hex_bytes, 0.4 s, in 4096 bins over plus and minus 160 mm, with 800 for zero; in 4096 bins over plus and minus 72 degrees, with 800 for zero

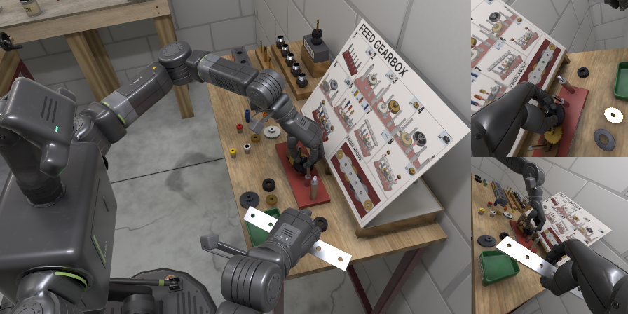R 54 644 352, 20 93 31, 51 -37 77, 26, tips 15 25 124, 24 66 125, 6 67 125, -10 43 56, -22 42 51. L 106 704 602, 0 100 0, -90 0 44, 11, tips 15 -33 125, 24 -58 126, 6 -60 125, -10 -42 56, -22 -42 51. Base. Camera 782, -8 74 66, 99 10 0

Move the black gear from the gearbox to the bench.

800800800800800800E168008008008008008008008008008008008008008008008007F8729800800800FFF8047DC7F77F68217FA80480E7FD8057EE7FA800800800800800800
